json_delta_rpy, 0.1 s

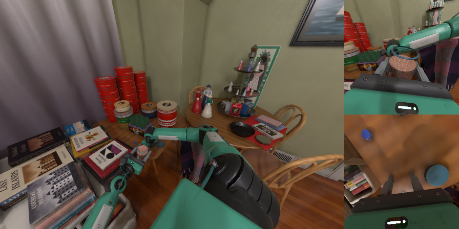R 627 -496 16, 27 -9 -96, -32 -95 0, 46. L 505 -353 206, 22 -97 0, -94 -21 -28, 65. Camera 108 -77 722, 50 -70 -52, -81 -58 0

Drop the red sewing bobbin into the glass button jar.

{"right": {"position": {"x": -2.7, "y": 1.0, "z": 2.6}}, "left": {"grip": 0.50}}
